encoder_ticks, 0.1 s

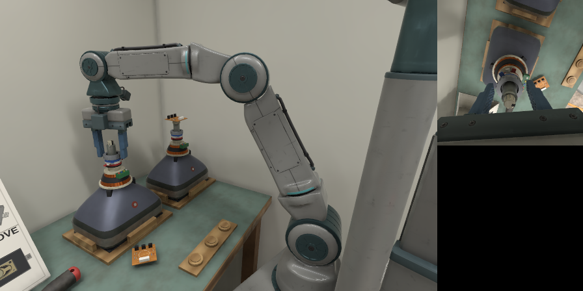R joints -23 23 13 71 -5 86 -95, 515 278 998, 0 0 -100, -77 -64 0, 56. Torso joints 320. Camera -140 489 1247, 69 -64 -33, -67 -74 2
1788,2311,2194,2856,1991,3031,968,56,320

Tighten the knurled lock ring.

1827,2316,2255,2855,1966,3034,664,56,320
